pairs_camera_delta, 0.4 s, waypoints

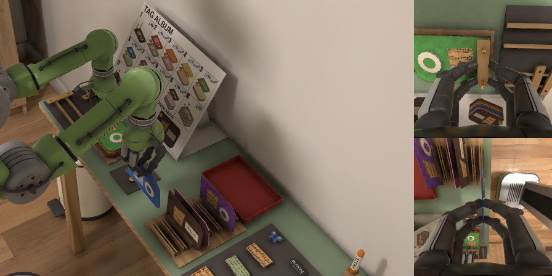R -155 69 1411, -8 72 69, -80 37 -47, 0, tips 18 -6 145, 18 6 146, -18 6 146, -18 -6 146. L -306 -74 1758, -8 72 69, -59 -60 55, 15, tips 18 15 146, 18 -16 146, -18 -15 146, -18 15 146. Base. Camera 1239, 8 -71 -70

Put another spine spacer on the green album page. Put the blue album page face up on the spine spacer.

R: position x=+0 y=+0 z=+0 thumb thumb_x=+0 thumb_y=+11 thumb_z=-6 index index_x=+0 index_y=-17 index_z=-9 middle middle_x=+0 middle_y=-18 middle_z=-9 ring ring_x=+0 ring_y=+18 ring_z=-10 | L: position x=+0 y=+0 z=+0 rotation rx=+0.1 ry=+0.1 rz=+0.0 grip=+6 thumb thumb_x=+0 thumb_y=+3 thumb_z=+0 index index_x=+0 index_y=-3 index_z=+0 middle middle_x=+0 middle_y=-3 middle_z=+0 ring ring_x=+0 ring_y=+3 ring_z=+1 | base forward=+0 left=+0 turn_left=+0.0
